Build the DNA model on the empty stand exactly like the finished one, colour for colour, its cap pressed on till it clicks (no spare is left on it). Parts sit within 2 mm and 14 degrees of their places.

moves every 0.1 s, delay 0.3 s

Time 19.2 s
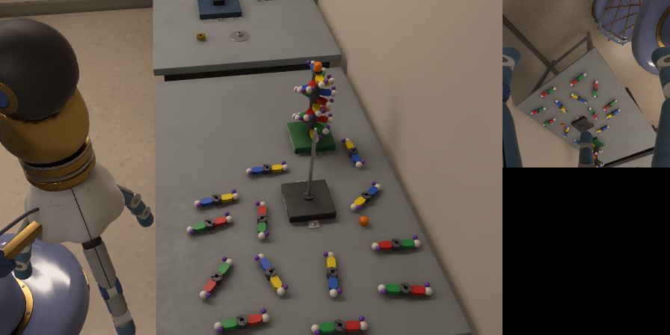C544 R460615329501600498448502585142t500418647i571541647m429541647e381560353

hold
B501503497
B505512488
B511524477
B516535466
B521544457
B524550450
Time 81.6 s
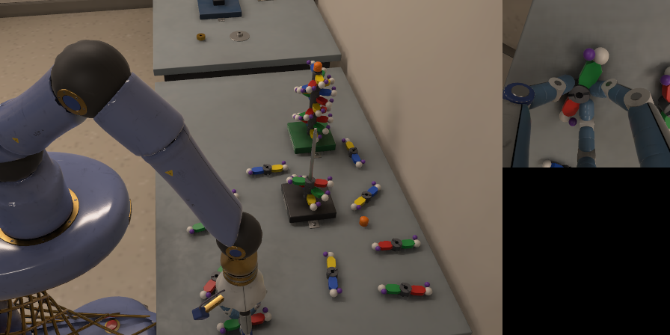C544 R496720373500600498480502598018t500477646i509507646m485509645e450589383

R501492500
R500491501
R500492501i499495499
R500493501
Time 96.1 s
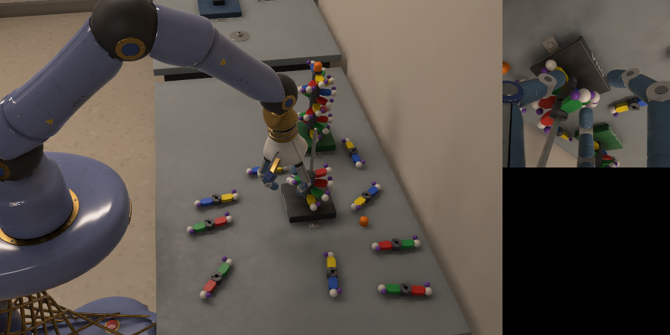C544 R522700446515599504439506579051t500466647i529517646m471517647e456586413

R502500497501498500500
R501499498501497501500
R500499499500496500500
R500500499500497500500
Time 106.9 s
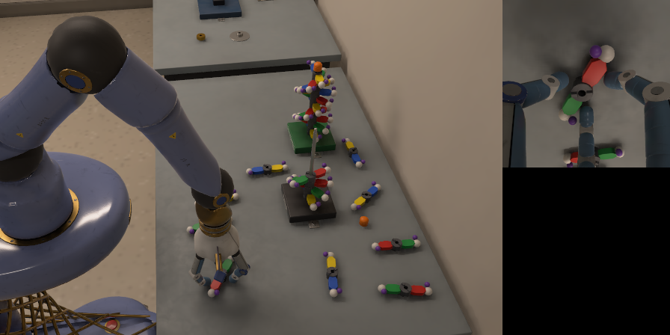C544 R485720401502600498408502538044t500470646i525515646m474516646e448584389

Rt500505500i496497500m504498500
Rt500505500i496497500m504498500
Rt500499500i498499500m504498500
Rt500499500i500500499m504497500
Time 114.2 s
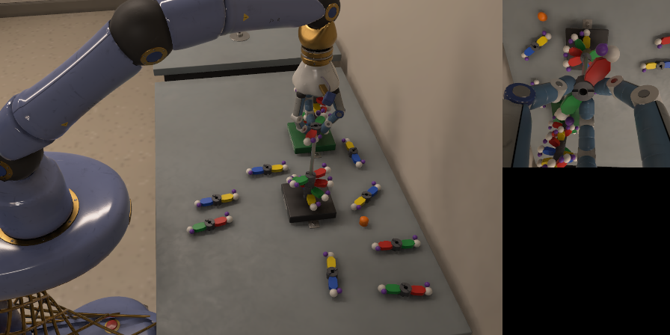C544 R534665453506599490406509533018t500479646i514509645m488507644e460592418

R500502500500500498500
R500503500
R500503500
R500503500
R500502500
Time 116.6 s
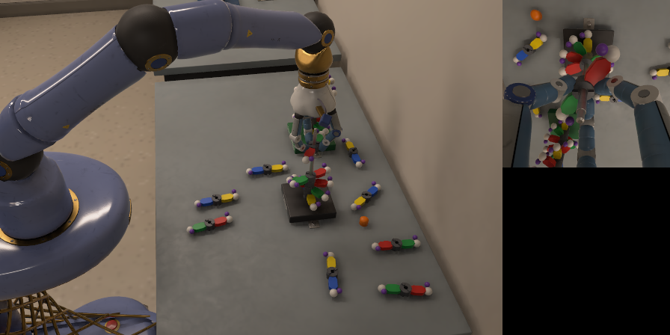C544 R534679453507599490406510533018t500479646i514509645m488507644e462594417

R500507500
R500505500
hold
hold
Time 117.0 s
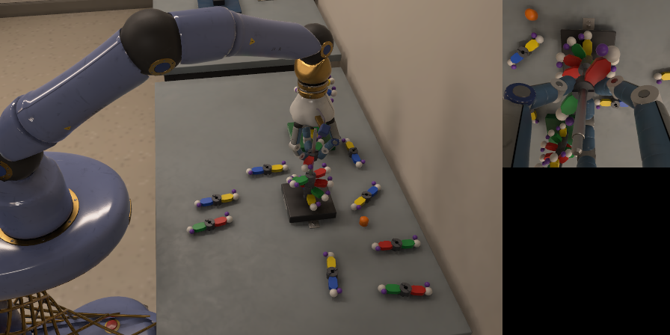C544 R534684453507599490406510533018t500479646i514509645m488508644e463596418

R500500499
hold
Rt500507497i500494498m497498501
Rt500505498i501496499m496499501
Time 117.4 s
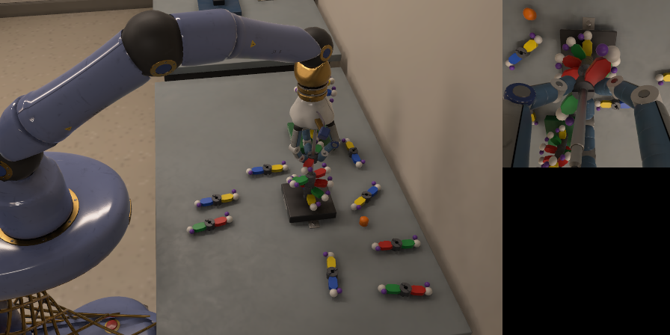C544 R534685453507599490406510533018t500479646i514509645m488508644e464596418

Rt500503499i502497500m496500502
Ri503498501m496500502
hold
Rt500503499
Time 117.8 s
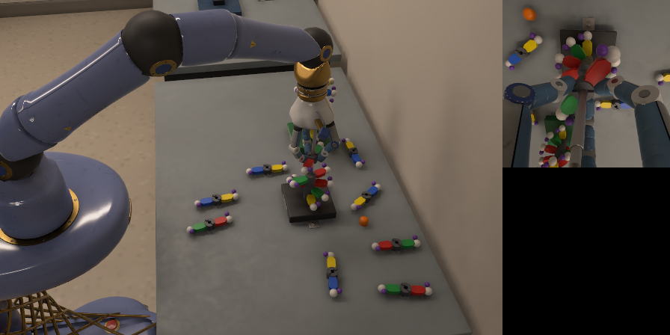C544 R534685453507599490406510533019t500479646i514509645m488508644e464596417

Rt500502499i503498500m497500500
Rt500501500i503499501
R500500500500502500500
R500500500500503500500
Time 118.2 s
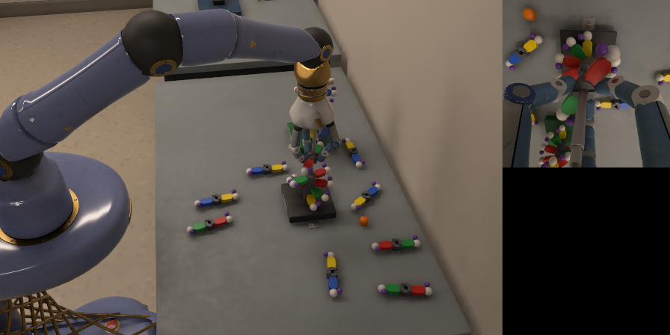C544 R534685453508599490406510533021t500478646i515510645m486509646e464596417

Ri503499501
R500500500500501500500
hold
Rt500501499i502500500
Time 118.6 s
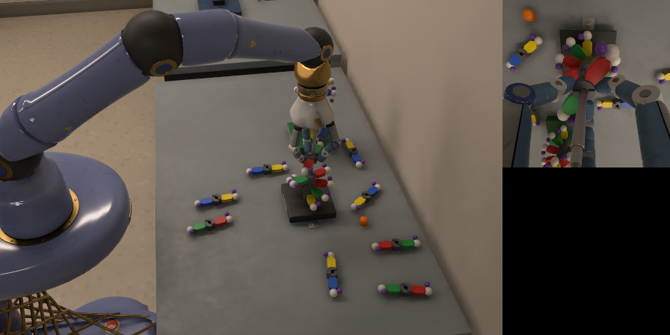C544 R534685453507599490407510535024t500478647i516510646m484510646e464596418

Rt500501500i501500500m499500500
Rt500499500i500501500
Rt500498500i501501500m499501500
Rt500498500i502501500m498501500
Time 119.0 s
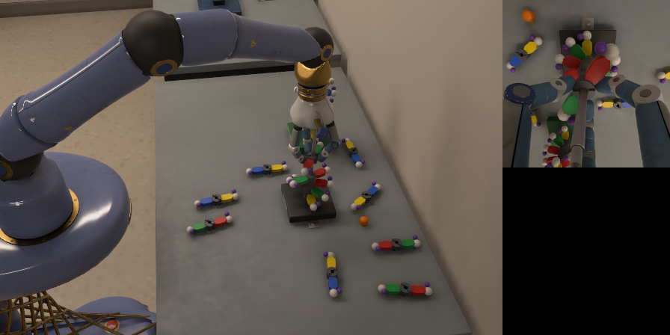C544 R534686453507599490407510536024t500478646i516510646m484510646e464596418

Rt500497500i503501500m497501500
Rt500495500i507503500m494503500
Rt500490500i511505501m490506501
Rt500492500m491505501
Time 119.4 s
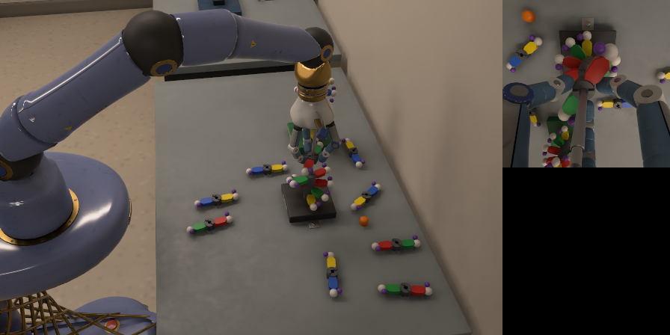C544 R534686453507599490407510536028t500476647i517512646m482511646e464596418

Ri507503501
Rm497502500
Rm498501500
Ri501500500
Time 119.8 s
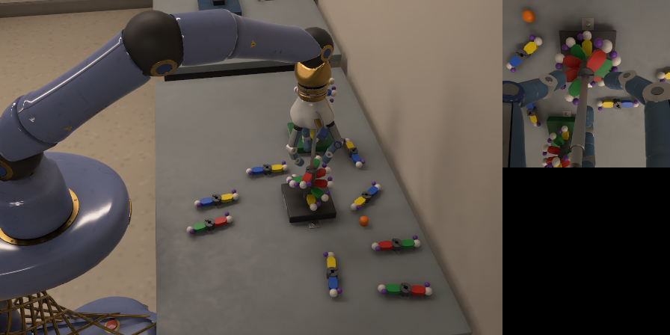C544 R534686453507599490407510536048t500466647i527516647m473516647e464596418

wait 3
R501499505501502500500
R502498511501504500500
R503498518501506500500
R503498522502509500500
R503499526503512501500
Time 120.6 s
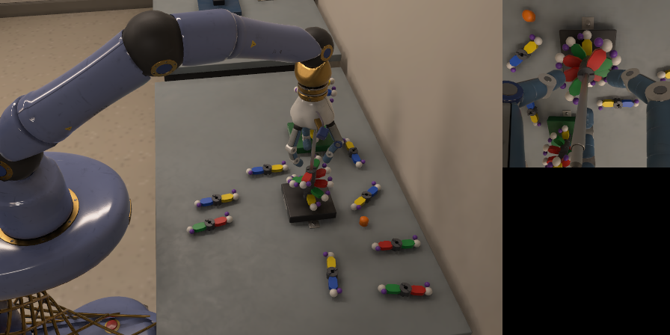C544 R534685454507599490408510537052t500466647i530517647m471517647e464597418

R503499528503514501500
R500499527503515500500
R496500522503516500500
R491504516503517500500
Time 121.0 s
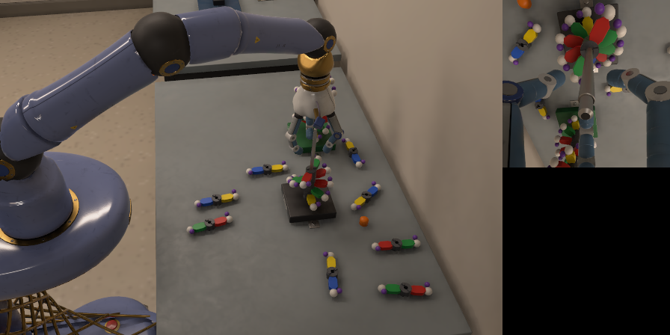C544 R535685463505600492413508549052t500466647i530517647m471517647e466601424

R489509511502517500500
R487512507502517500500
R485516504502517501500
R483520503502517501500
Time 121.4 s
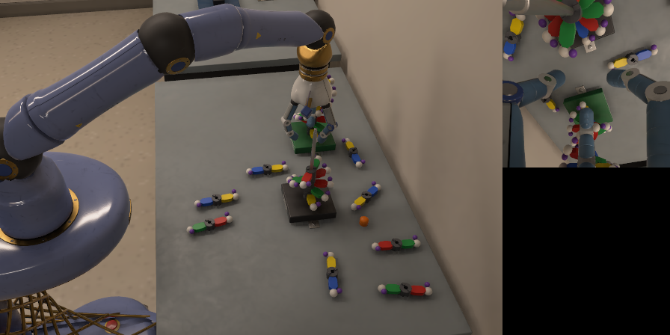C544 R533685473503600495428506569052t500466647i530517647m471517647e466603430

R482522503501517501500
R480523503500518500500
R478522505501517500500
R476520507501516500500
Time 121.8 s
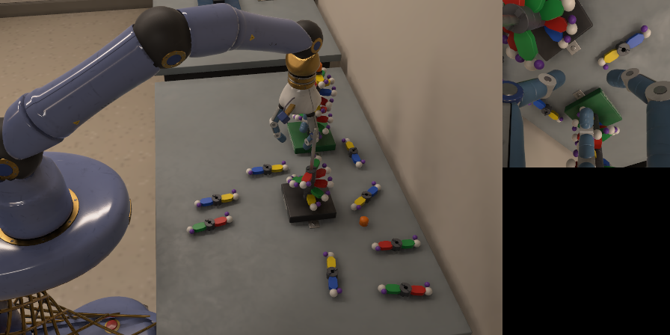C544 R527692475502600497447503585052t500466647i530517647m471517647e464600430

R476519509500514500500
R478520508500512500500
R482522506500509501500
R490523502
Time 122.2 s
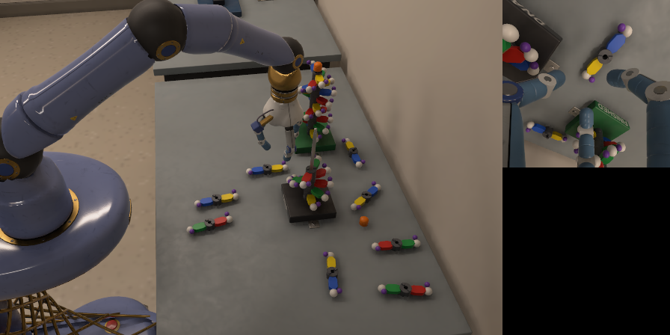C544 R517702477501600498471502596052t500466647i530517647m471517647e462598432

R498523501500501500500
R501520500
R501516500
R500512500
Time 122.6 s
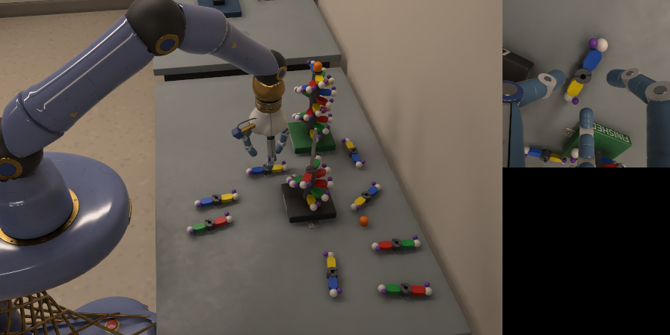C544 R510712479500600497484503599052t500466647i530517647m471517647e462599436

R500508500
hold
R500501500
hold
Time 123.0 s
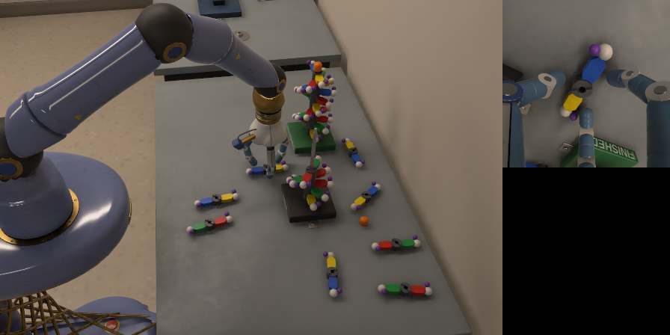C544 R510719479500600497484502599052t500466647i530517647m471517647e464603438

hold
Rt500505500i495497500m504497500
hold
Rt500505500i495497500m504497500
Rt500505500i495497500m504498500
Rt500505500i495497500m504498500
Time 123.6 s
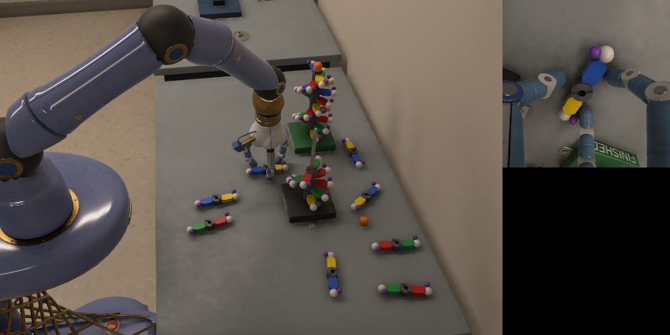C544 R510720479500600498484502599050t500467647i529516647m471517647e464604438

Rt500505500i495497500m504498500
Rt500505500i495497500m504498500
Rt500505500i495497500m504498500
Rt500500499i498499499m504497500
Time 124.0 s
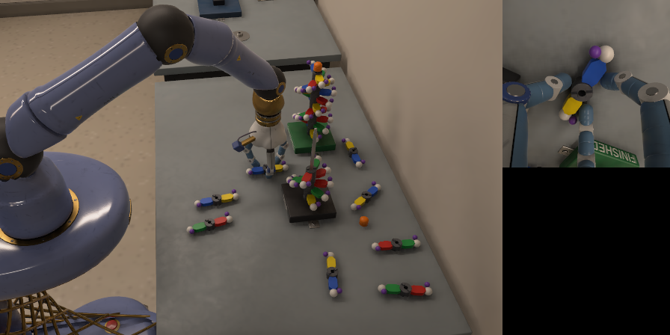C544 R510720479500600498484502599036t500474647i522513647m476514647e464604438

Rt500499500m505497500
Ri500500499
Rm505497500
Rm505496499
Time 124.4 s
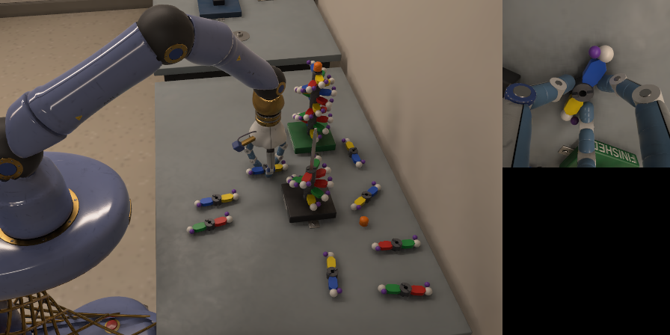C544 R510720479500600498484502599029t500477647i518511647m480512647e464604438

Rm506496499
Rt500506498i495497498m505497497
Rt500510496i490494495m508495494
Rt500513494i486491493m511493492
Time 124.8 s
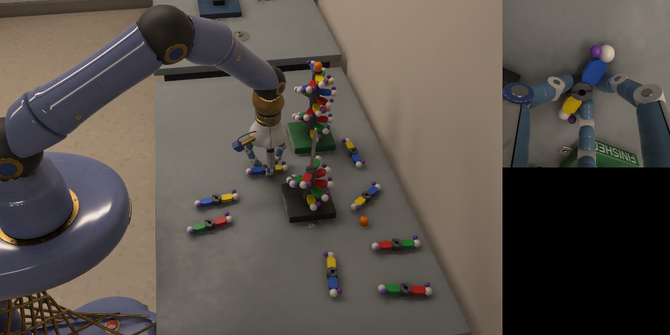C544 R510720479500600498484502599027t500475647i518511647m485509647e464604438

Rt500512495i491493495m509492494
Rm507493496
R500499500t500507498i498496499m502495499
R500497500
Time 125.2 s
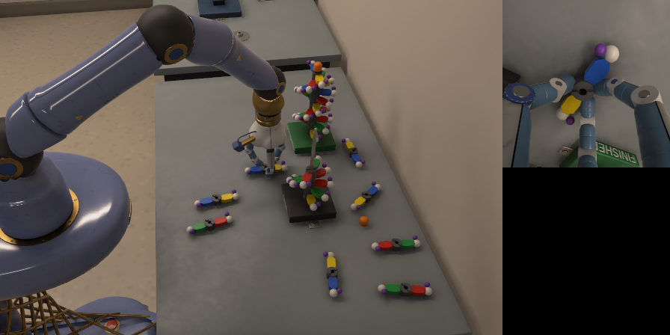C544 R510720479500600498484502599016t500479646i513509644m491507644e464604438

R500494500
R501493499i497496498
R501492499
R501492499
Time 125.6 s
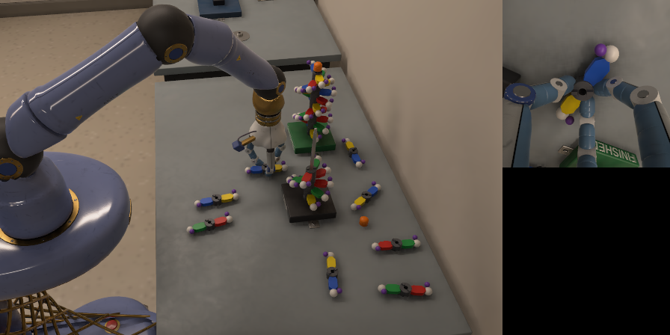C544 R510720479500600498484502599016t500478646i513509645m490507644e464603438

R500492499
R500492499
R500494500
hold
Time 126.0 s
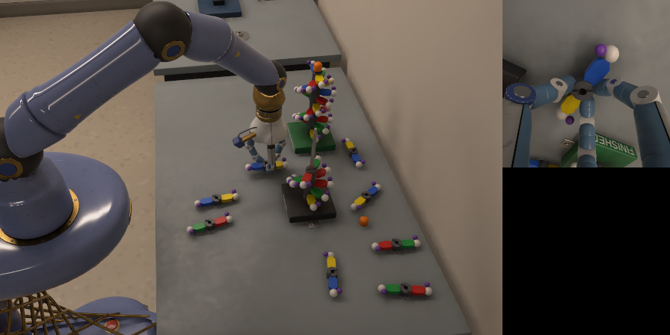C544 R510716479500600498484502599016t500479646i513509645m490507645e463602437

hold
hold
R501495499500501500500
R501489498500503500500
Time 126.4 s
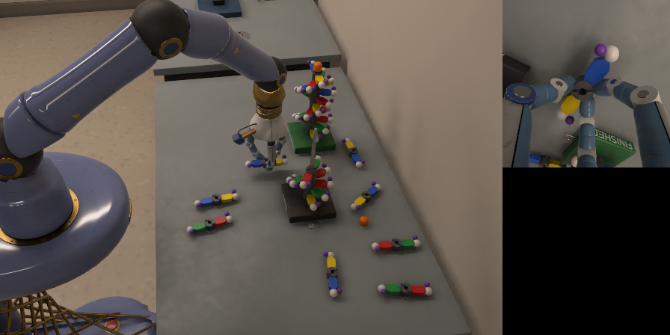C544 R510714479500600498484502599016t500479646i513509645m490507645e463600436

R502483498500506500500
R503479498500508501500
R504474498500510501500
R503470497500513501500t500508496i498496498m502494498
R502468496500516501500
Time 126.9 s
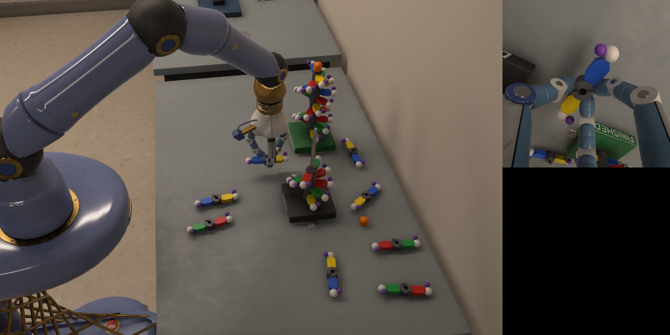C544 R511710478500600498489502599016t500479646i513509645m490507645e461598436

R502467497500517501500
R502469498500518502500t500509496i497495498m504494497
R502471498500518502500t500510496i495494497m505493496
R503472497499518501500t499511495i494493496m506492495
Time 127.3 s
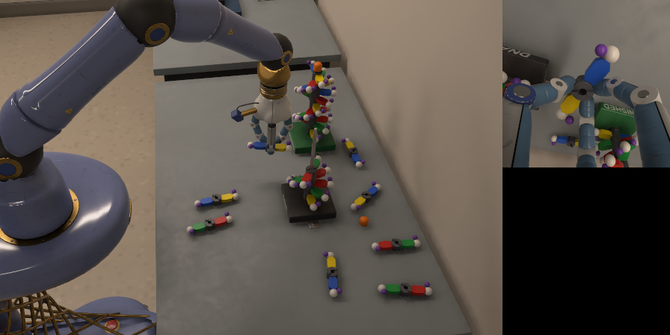C544 R512698477499600498508502600016t500479646i513509645m490506645e458593434

R502473497499518501500i494493497m506492496
R502474497500518502500
R503475496500518502500
R503477496499518501500
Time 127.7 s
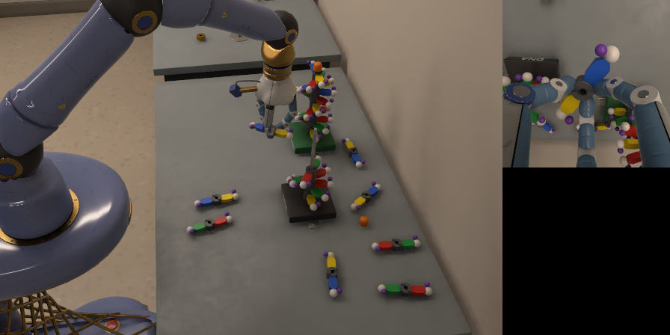C544 R512685476496600498534503594016t500479646i513509644m490506644e454588434

R503478496499517501500
R504478495499517501500t499510496i497494498m504494497
R505479493499518502500t499509497i500496499m502495498
R507479491499518502500
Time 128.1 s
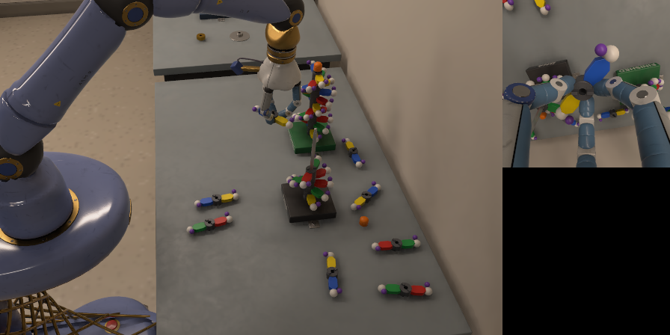C544 R513674474494600499558504581016t500479646i513509645m491506644e451585433

R511479488499518501500i499496498
R514481484499518501500
R517484482499517501500
R518489480499515501500
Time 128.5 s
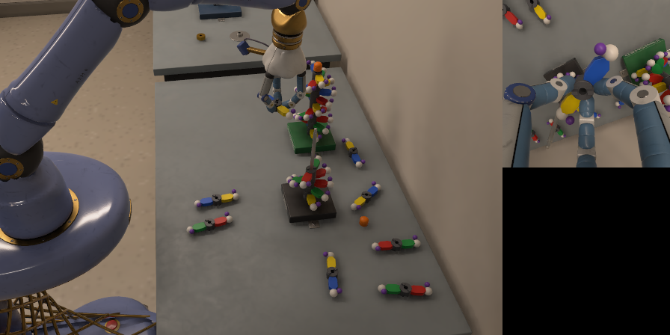C544 R514665472492600500577506563016t500479646i514509645m490506645e450584433

R518493478499514501500
R518497478499512501500
R518500478499510501500
R516502481500508500500
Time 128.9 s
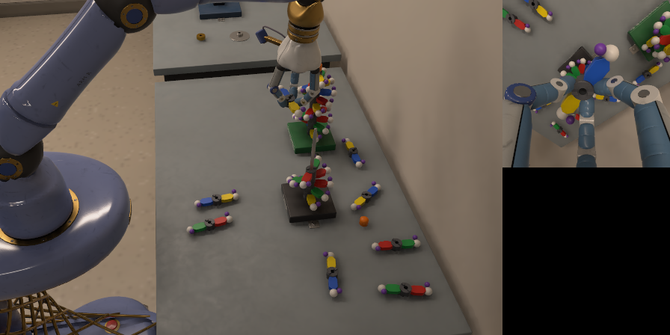C544 R521658465491600501590508542016t500479646i514509645m490506645e453586432

R515502483500506500500
R512503486
R510505490499501500500
R506505494
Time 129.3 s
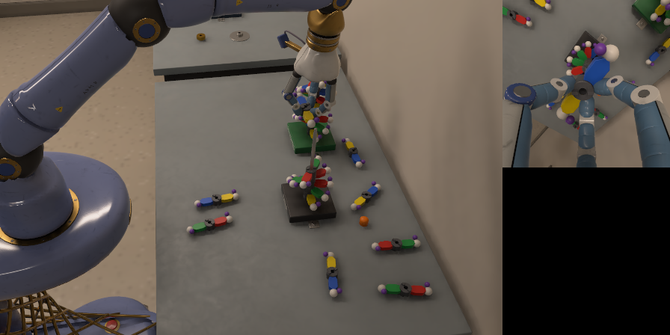C544 R528657456489599502596510527016t500479646i514509645m490506645e458591429

R503506497
hold
hold
hold
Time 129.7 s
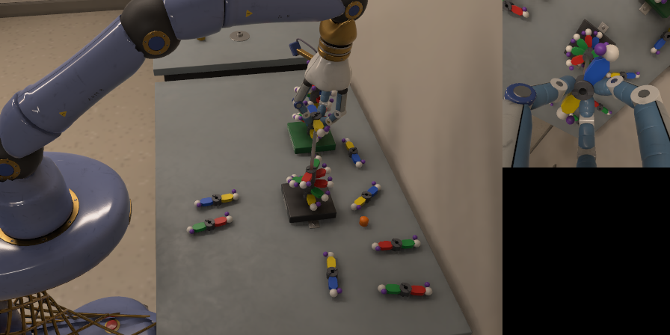C544 R533659451489599501596510524016t500479646i514509645m490506645e461595428

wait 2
R500501500
R500503500501501499500
R500504499
R500504499
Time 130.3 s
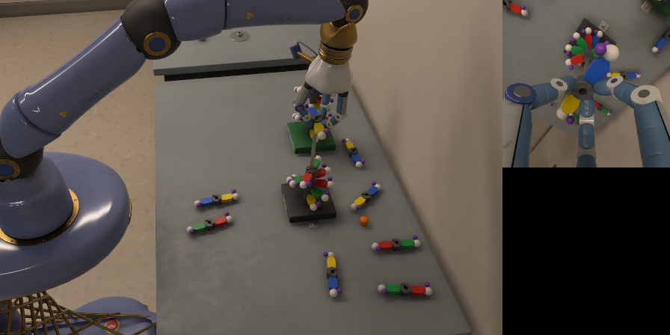C544 R533660451489599501596510524016t500479646i514509645m490506645e462595428

R500505500
R500505500
R500504500
R500505500
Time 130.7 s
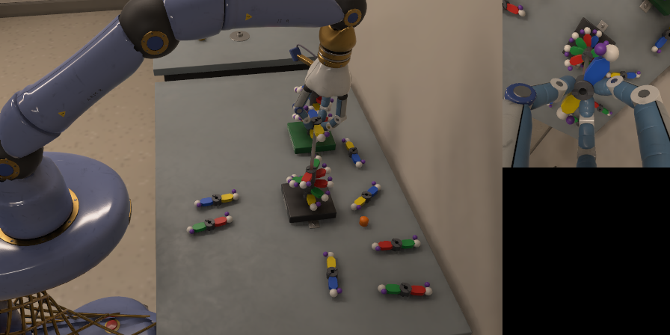C544 R533662451490599502597509523016t500479646i514509645m490506645e461595428

R500505500
R500504500
R500503500
hold
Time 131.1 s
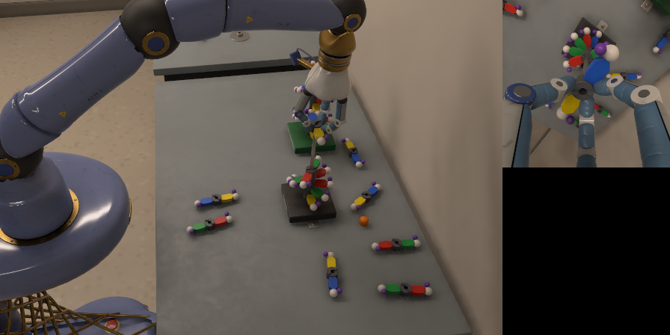C544 R533664451490599502597509523016t500479646i514509645m490506645e461595428

hold
hold
R499500499500499499500
R499501499
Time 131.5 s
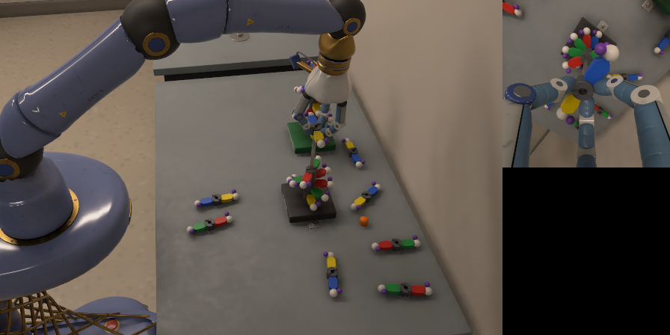C544 R533666451490599502597509523016t500479646i514509645m490506645e461595428

R500502499
R501503500
R500502500
R499502500
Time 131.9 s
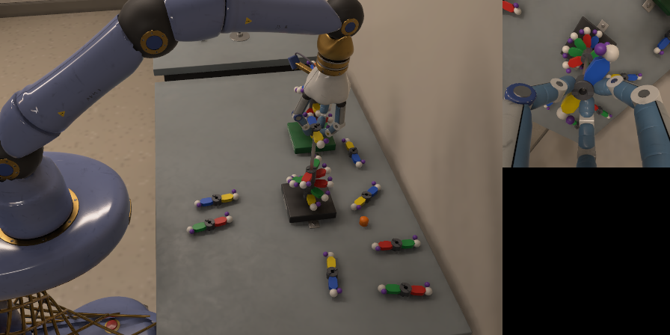C544 R533666451491600502597508524016t500479646i514509645m490506645e461594428

R500502500
R500503500
hold
hold
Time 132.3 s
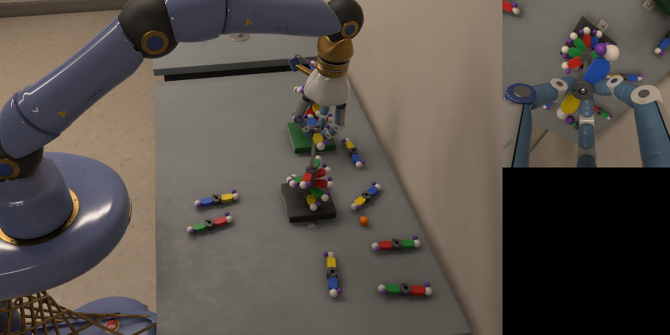C544 R533667451491600502597508524016t500479646i514509645m490506645e461595428

hold
R500502500
R500505500
R500509499
R500512499
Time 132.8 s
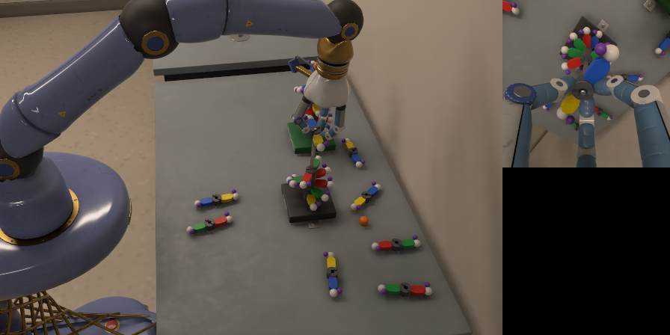C544 R533668451491600502597508524016t500479646i514509645m490506645e461595428

R500514500
R500516500499500499500
R500517500
R501516500
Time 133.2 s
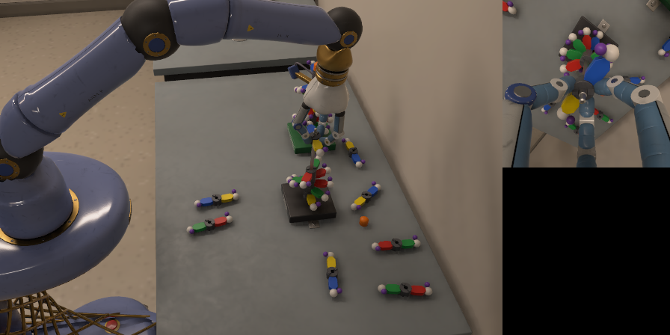C544 R533672451491600502597508524017t500479646i514509645m490506645e462595428

R501515500
R500514499
R500512500
R500509500
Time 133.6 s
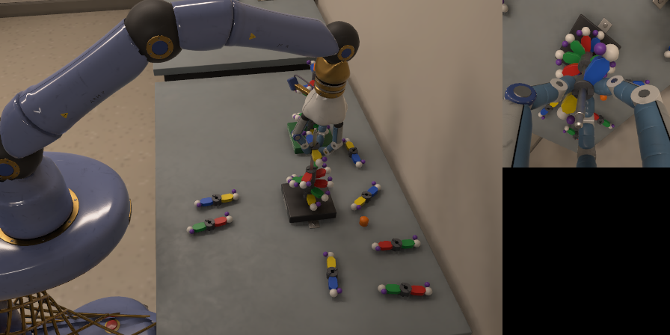C544 R533679451491600501597508524016t500479646i514509645m491506645e463597428

R500507500
R500505500
R500503500
hold
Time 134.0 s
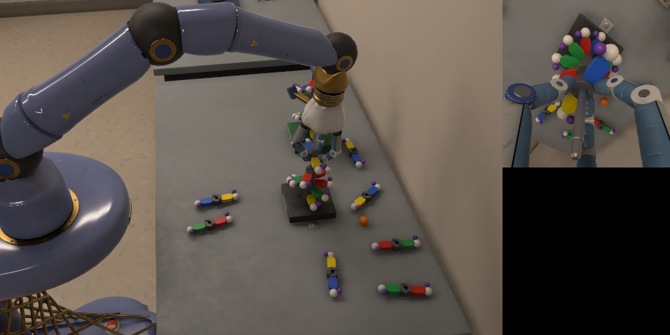C544 R533684451491600501597508524016t500479646i514509645m491506645e463598428

hold
hold
Rt500506497i499498500m499497500
Rt500504498i501499500m498499500
Rt500503499i502499501m498499501
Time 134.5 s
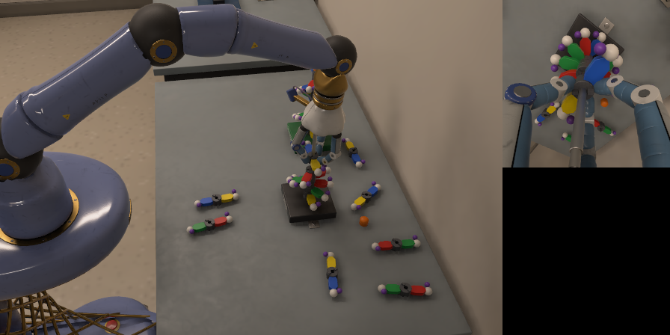C544 R533685451492600501597508524016t500479646i514509645m491506645e464599428

hold
Rt500503499m498499501
Rt500502499i501500500m498500500
hold
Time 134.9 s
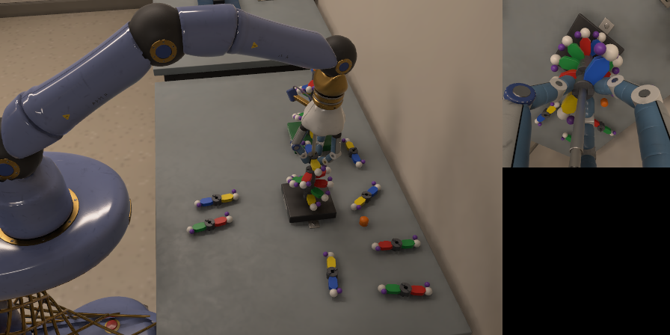C544 R533685451492600501597508524018t500478646i515509645m490507645e464599428

Rt500501500m499500500
Rt500499500
Ri501501500m499500500
Rt500498500i502501500m498501500
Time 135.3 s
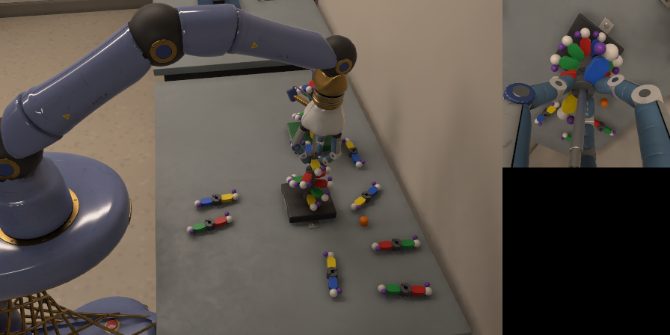C544 R533685451492600501597508524020t500478646i516509646m489507645e464599428

Rt500498500i503502500m497501500
Rt500495500i506503501m493504501
Rt500490500i510506501m486508501
Rt500490500i510506501m485508501
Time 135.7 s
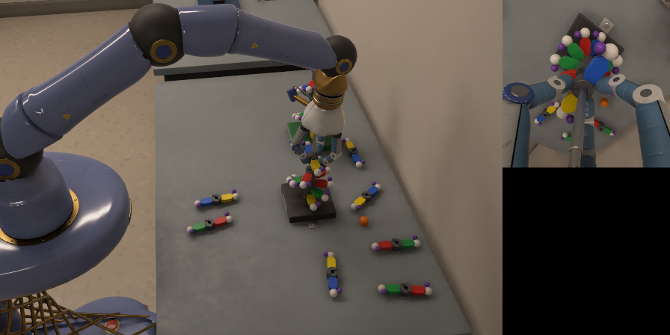C544 R533685451492600501597508524023t500476647i517510646m488508645e464599428

Rt500494500
Rt500499500i504502500
hold
hold
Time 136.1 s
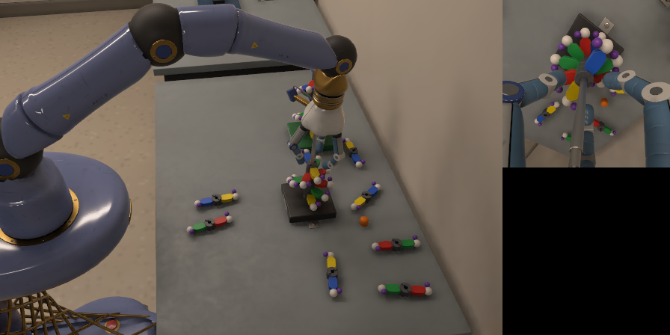C544 R533685451492600501597508524047t500466647i527516647m474515646e464599428

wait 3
R497498499500498500500
R493496497500496500500
R489493494501493499500
R486492493501491499500
R482491492500489499500
